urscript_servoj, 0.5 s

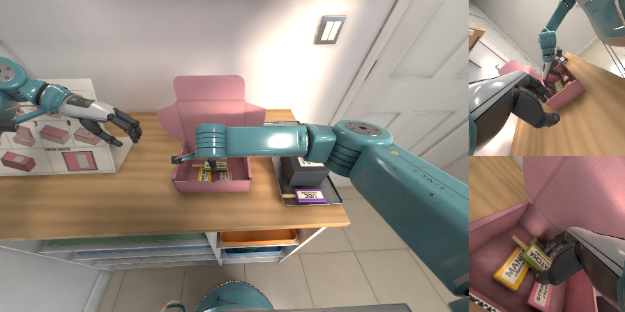R joints 87 6 -89 97 41 -91 90, 509 46 37, 0 0 -100, 100 -2 0, 48, tips 15 18 124, 21 81 127, 4 79 126. L joints 69 56 -37 84 117 -90 -59, 502 282 161, 2 -25 -97, -7 96 -26, 36, tips 15 -21 124, 21 -72 125, 4 -73 125. Torso joints 259. Base. Camera 167 -3 452, 67 -3 -74, -4 -100 0
servoj([1.5260, 0.1121, -1.5518, 1.6861, 0.7138, -1.5959, 1.5759]) # right
rq_move(129) # right
set_thumb([0.015, 0.018, 0.124]) # right
set_index([0.021, 0.081, 0.127]) # right
set_middle([0.004, 0.079, 0.126]) # right
servoj([1.2042, 0.9758, -0.6543, 1.4722, 2.0356, -1.5637, -1.0367]) # left
rq_move(159) # left
set_thumb([0.015, -0.021, 0.124]) # left
set_index([0.021, -0.072, 0.125]) # left
set_middle([0.004, -0.073, 0.125]) # left
set_torso([0.259])
set_base([0.000, 0.000, 0.0000])

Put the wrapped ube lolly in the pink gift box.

servoj([1.6547, 0.2290, -1.4190, 1.8571, 0.8852, -1.6616, 1.4503]) # right
rq_move(106) # right
set_thumb([0.015, 0.012, 0.124]) # right
set_index([0.021, 0.082, 0.125]) # right
set_middle([0.004, 0.084, 0.126]) # right
servoj([1.2050, 0.9755, -0.6547, 1.4759, 2.0347, -1.5624, -1.0330]) # left
rq_move(158) # left
set_thumb([0.016, -0.021, 0.124]) # left
set_middle([0.004, -0.073, 0.126]) # left
